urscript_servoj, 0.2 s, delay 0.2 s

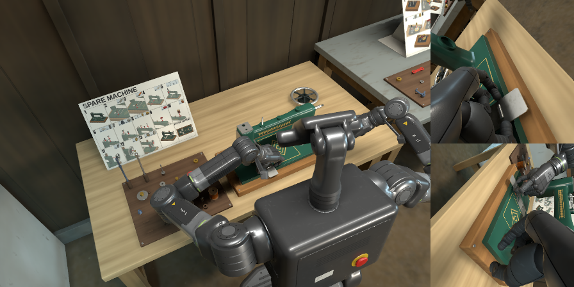R joints -8 57 36 121 -78 85 95, 365 -364 107, 50 3 -86, -5 100 1, 10, tips 15 29 124, 15 64 125, 6 43 75, -10 40 66, -22 39 59. L joints 69 23 -73 114 62 -65 -6, 394 -69 44, 16 -2 -99, -5 100 -3, 21, tips 16 -22 107, 17 -70 108, 6 -45 64, -10 -42 58, -22 -42 52. Torso joints 205. Base. Camera -245 318 1036, 64 -18 -75, -36 -93 -8
servoj([-0.1342, 0.9924, 0.6211, 2.1172, -1.3691, 1.4911, 1.6654]) # right
rq_move(229) # right
set_thumb([0.015, 0.029, 0.124]) # right
set_index([0.015, 0.064, 0.125]) # right
set_middle([0.006, 0.043, 0.075]) # right
set_ring([-0.010, 0.040, 0.066]) # right
set_little([-0.022, 0.039, 0.059]) # right
servoj([1.2075, 0.4017, -1.2706, 1.9845, 1.0876, -1.1370, -0.1029]) # left
rq_move(199) # left
set_thumb([0.016, -0.022, 0.107]) # left
set_index([0.017, -0.070, 0.108]) # left
set_middle([0.006, -0.045, 0.064]) # left
set_ring([-0.010, -0.042, 0.058]) # left
set_little([-0.022, -0.042, 0.052]) # left
set_torso([0.205])
set_base([0.000, 0.000, 0.0000])

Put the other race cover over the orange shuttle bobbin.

servoj([-0.1345, 0.9921, 0.6199, 2.1169, -1.3699, 1.4905, 1.6648]) # right
rq_move(228) # right
set_thumb([0.015, 0.030, 0.124]) # right
set_index([0.015, 0.065, 0.126]) # right
set_ring([-0.010, 0.040, 0.065]) # right
servoj([1.2193, 0.4048, -1.2889, 1.9765, 1.1046, -1.1175, -0.1198]) # left
rq_move(240) # left
set_thumb([0.016, -0.024, 0.106]) # left
set_index([0.017, -0.066, 0.106]) # left
set_ring([-0.011, -0.042, 0.057]) # left
set_little([-0.021, -0.041, 0.052]) # left
set_base([0.000, 0.000, -0.0003])
